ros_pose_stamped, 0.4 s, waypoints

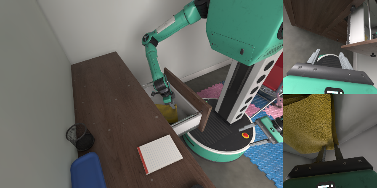R 401 -96 613, -34 22 -91, -53 -85 -1, 28. L 245 297 679, 58 -34 -74, -1 -91 42, 66. Camera 782 423 1342, -22 -70 -68, -91 40 -12
right_pose: {position: {x: 0.4014, y: -0.0965, z: 0.6130}, orientation: {x: -0.940, y: 0.269, z: 0.201, w: 0.061}}
right_gripper: {position: 0.0280}
left_pose: {position: {x: 0.2452, y: 0.2971, z: 0.6790}, orientation: {x: 0.931, y: 0.061, z: 0.296, w: 0.204}}
left_gripper: {position: 0.0661}

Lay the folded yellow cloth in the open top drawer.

right_pose: {position: {x: 0.3997, y: -0.0988, z: 0.6149}, orientation: {x: -0.940, y: 0.269, z: 0.200, w: 0.061}}
left_pose: {position: {x: 0.2448, y: 0.2969, z: 0.6792}, orientation: {x: 0.931, y: 0.061, z: 0.296, w: 0.203}}
